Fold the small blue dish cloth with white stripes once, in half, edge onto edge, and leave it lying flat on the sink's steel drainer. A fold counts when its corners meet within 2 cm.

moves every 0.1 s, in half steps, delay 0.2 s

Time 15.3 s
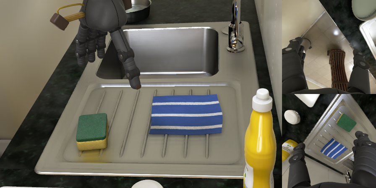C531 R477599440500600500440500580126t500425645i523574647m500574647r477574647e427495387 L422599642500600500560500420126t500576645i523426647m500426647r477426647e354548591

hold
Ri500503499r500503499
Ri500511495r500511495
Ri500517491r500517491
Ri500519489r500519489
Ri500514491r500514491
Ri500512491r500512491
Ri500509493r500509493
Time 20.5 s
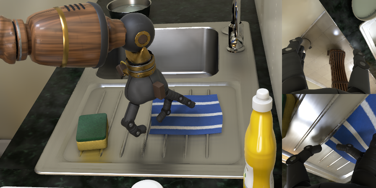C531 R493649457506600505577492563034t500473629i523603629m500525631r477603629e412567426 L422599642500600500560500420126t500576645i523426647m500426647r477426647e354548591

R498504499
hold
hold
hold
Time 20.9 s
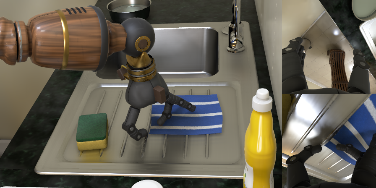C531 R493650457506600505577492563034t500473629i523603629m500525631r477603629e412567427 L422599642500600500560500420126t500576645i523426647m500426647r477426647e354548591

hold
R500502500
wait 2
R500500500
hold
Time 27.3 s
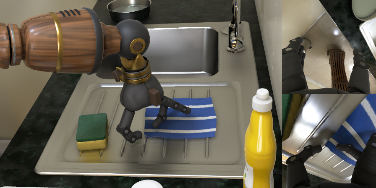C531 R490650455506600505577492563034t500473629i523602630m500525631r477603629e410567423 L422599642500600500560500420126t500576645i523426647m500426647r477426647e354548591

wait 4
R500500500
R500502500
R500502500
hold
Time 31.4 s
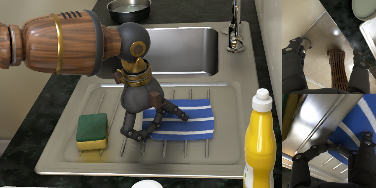C531 R490651456507600506577491563000t500488629i523590639m500503631r477590639e410567424 L422599642500600500560500420126t500576645i523426647m500426647r477426647e354548591

R498494499497500500500
R500486500
R505478504r500495503
R511470508499500502500r500495502
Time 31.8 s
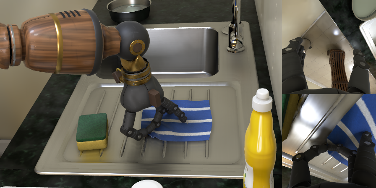C531 R490650456507600505577492563000t500488629i523588641m500503631r477584642e410567423 L422599642500600500560500420126t500576645i523426647m500426647r477426647e354548591

R514466511
R513474510
Rr500498501
hold
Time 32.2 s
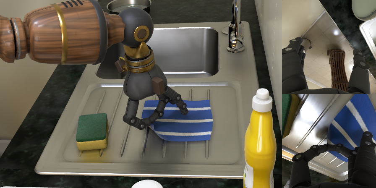C531 R493644457506600505577492563000t500488629i523589640m500503631r477579644e412566424 L422599642500600500560500420126t500576645i523426647m500426647r477426647e354548591

hold
R500498500
hold
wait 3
R499490504501488498500
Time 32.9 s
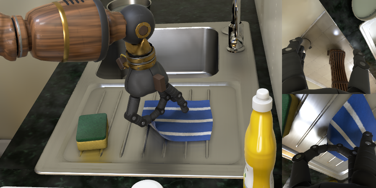C531 R493643458506600505577492563000t500488629i523589640m500503631r477578645e412566424 L422599642500600500560500420126t500576645i523426647m500426647r477426647e354548591

R500480507501474498500
R502478511501468498500
R502480514503468500500
R502482517502468501500
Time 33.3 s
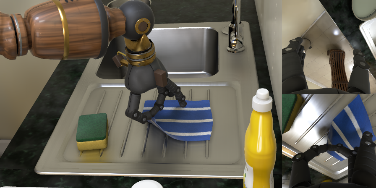C531 R493640459506600506566491574000t500488629i523589640m500503631r477578645e412565423 L422599642500600500560500420126t500576645i523426647m500426647r477426647e354548591

R503484520500468500500
R503486522501470498500
R502488524501470498500
R501490526500468500500
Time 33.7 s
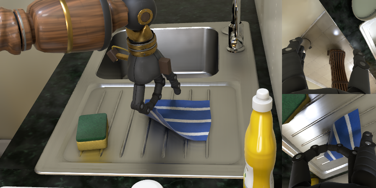C531 R494637463505600508547490588000t500488629i523589640m500503631r477578645e413565424 L422599642500600500560500420126t500576645i523426647m500426647r477426647e354548591

R498492529502468501500
R497496530502468501500
R496500529500468500500
R494502531501468498500
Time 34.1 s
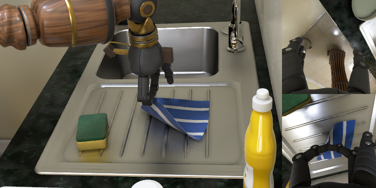C531 R494635470502599510524490596000t500488629i523589640m500503631r477578645e415566429 L422599642500600500560500420126t500576645i523426647m500426647r477426647e354548591

R493506530501470498500
R490508527500470500500
R487512530502468501500
R488514529503468500500
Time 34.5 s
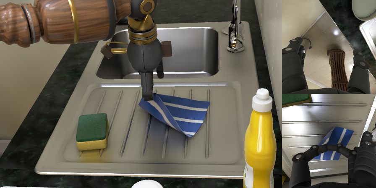C531 R492637476500599511501489599000t500488629i523589640m500503631r477578645e415567434 L422599642500600500560500420126t500576645i523426647m500426647r477426647e354548591

R487518528501468498500
R488518523500468500500
R488520523502468501500
R490520520502470501500
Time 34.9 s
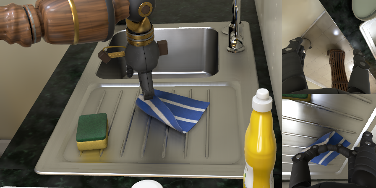C531 R489641482497599512477488596000t500488629i523589640m500503631r477578645e414569440 L422599642500600500560500420126t500576645i523426647m500426647r477426647e354548591

R490522517500470500500
R492522514500468500500
R494520511500470500500
R498512506501482498500
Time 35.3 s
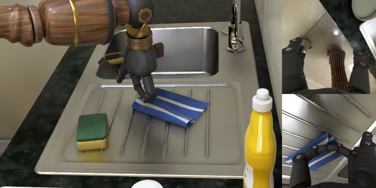C531 R487646486494599511455487588000t500488629i523589640m500503631r477578645e414570445 L422599642500600500560500420126t500576645i523426647m500426647r477426647e354548591

hold
hold
hold
R498500499
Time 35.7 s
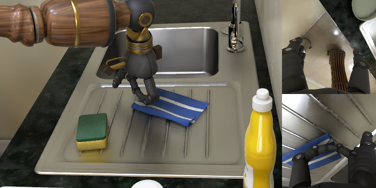C531 R487647487494599511447487584000t500488629i523589640m500503631r477578645e414570446 L422599642500600500560500420126t500576645i523426647m500426647r477426647e354548591

hold
hold
R498498499
hold
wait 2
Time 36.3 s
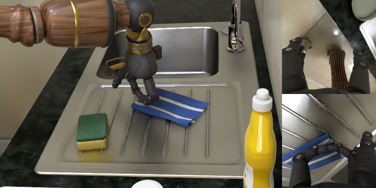C531 R487647486494599511448487584000t500488629i523589640m500503631r477578645e414570446 L422599642500600500560500420126t500576645i523426647m500426647r477426647e354548591

R493478472500504503500
R488458446500508503500
R489454439500512500500
R496460449500512500500
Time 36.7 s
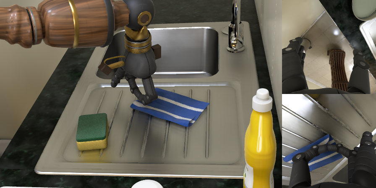C531 R486643481493599511450487586000t500488629i523589640m500503631r477578645e413570439 L422600643500600500560500420126t500576645i523426647m500426647r477426647e354548591

R519466474500512503500
R543468502500512503500
R557464530500514500500
R555462544500512500500
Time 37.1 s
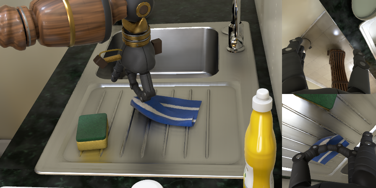C531 R489635475494599512459486590000t500488629i523589640m500503631r477578645e416566433 L422599642500600500560500420126t500576645i523426647m500426647r477426647e354548591

R532474531
R510488510498502499500
hold
hold
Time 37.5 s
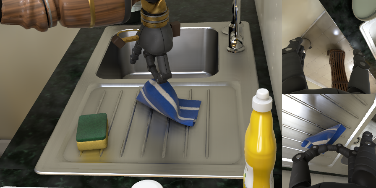C531 R497630481494599512464487592000t500488629i523589640m500503631r477578645e421564441 L422600643500600500560500420126t500576645i523426647m500426647r477426647e354548591

hold
hold
R477514468501504498500
R460526437503506500500
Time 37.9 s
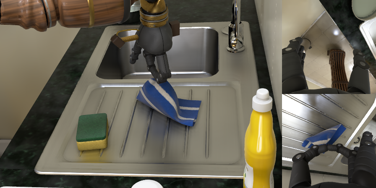C531 R497630481495599512464487592000t500488629i523589640m500503631r477578645e421564441 L422599642500600500560500420126t500576645i523426647m500426647r477426647e354548591

R487522435503508500500
R527510460503508500500
R529500512502506501500
R507494568502506501500
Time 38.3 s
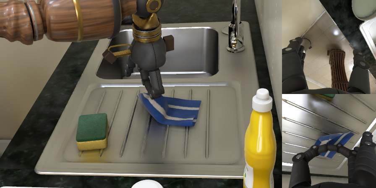C531 R495634469496599514469485594000t500488629i523589640m500503631r477578645e419564431 L422599642500600500560500420126t500576645i523426647m500426647r477426647e354548591

R473502635500506500500
R449518672500506500500
R447550630500506500500
R460576563500506500500
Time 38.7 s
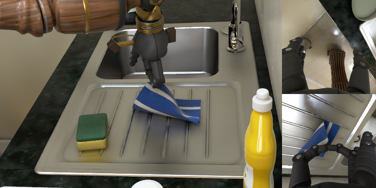C531 R491635495496599515473484595000t500488629i523589640m500503631r477578645e417568448 L423600642500600500560500420126t500576645i523426647m500426647r477426647e354548591

R478558519
R493522502503502500500
hold
hold
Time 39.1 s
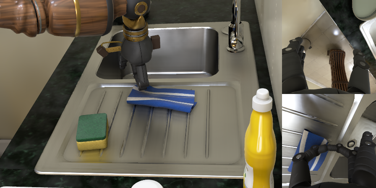C531 R486646503496599516476484596000t500488629i523589640m500503631r477578645e413571456 L422599642500600500560500420126t500576645i523426647m500426647r477426647e354548591

hold
hold
hold
hold
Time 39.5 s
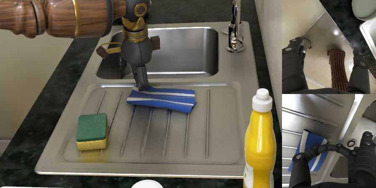C531 R486646503496599516476484596000t500488629i523589640m500503631r477578645e413571456 L422599642500600500560500420126t500576645i523426647m500426647r477426647e354548591

R501498498
hold
hold
hold
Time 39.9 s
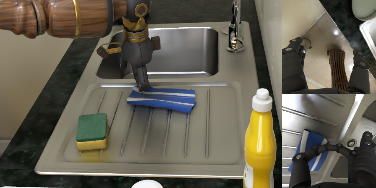C531 R486646503496599516476484596000t500488629i523589640m500503631r477578645e413571456 L422599642500600500560500420126t500576645i523426647m500426647r477426647e354548591

hold
R505504494
R511510486
R516508479
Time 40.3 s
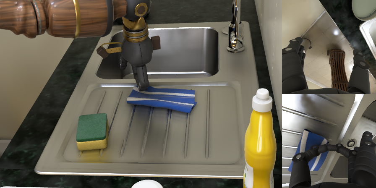C531 R486647503496599516476484596000t500488629i523589640m500503631r477578645e414570456 L422599642500600500560500420126t500576645i523426647m500426647r477426647e354548591

R518506476
R516502479
R512500484
R507498490498500499500
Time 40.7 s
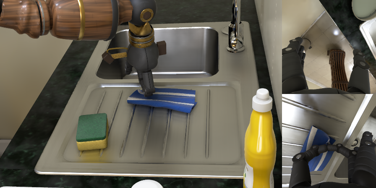C531 R490648498496599516476484596000t500488629i523589640m500503631r477578645e416569454 L422599642500600500560500420126t500576645i523426647m500426647r477426647e354548591

hold
hold
R516480492499516502500
R535460484499530502500
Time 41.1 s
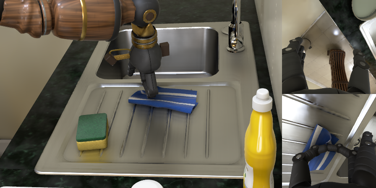C531 R491648497497599515476484596000t500488629i523589640m500503631r477578645e417568454 L422599642500600500560500420126t500576645i523426647m500426647r477426647e354548591

R543448472497536500500
R539446462497538500500
R532448451498538499500
R519460442498538499500
